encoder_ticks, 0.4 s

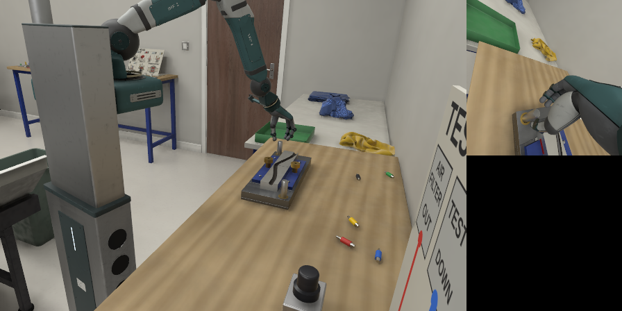R joints 32 54 103 -14 0, 561 -296 101, 0 0 -100, 85 -53 0, 38, tips 15 20 124, 21 73 125, 4 73 125. Torso joints 850. Base. Camera -550 -836 490, 77 53 -36, 58 -81 4
2412,2663,3221,1887,2045,38,15,20,124,21,73,125,4,73,125,850,0,0,2048

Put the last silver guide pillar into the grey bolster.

2403,2579,3276,1916,2046,66,15,5,125,21,86,125,4,87,126,850,0,0,2048
